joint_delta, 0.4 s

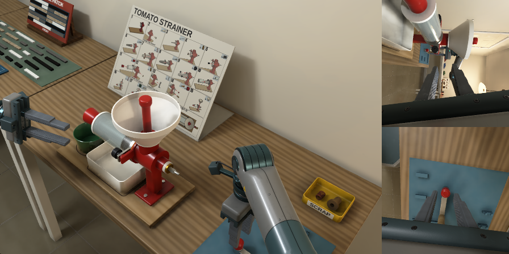R joints 65 43 -67 103 -107 99 -35, 597 -256 70, 0 0 -100, 100 -1 0, 41. L joints -11 76 -11 129 159 -28 4, 448 219 224, 36 -93 -8, 21 0 98, 36. Torso joints 704. Base. Camera 93 -508 888, 58 49 -65, 65 -76 2

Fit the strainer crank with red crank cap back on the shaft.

R472495487483472468489500 B500500500
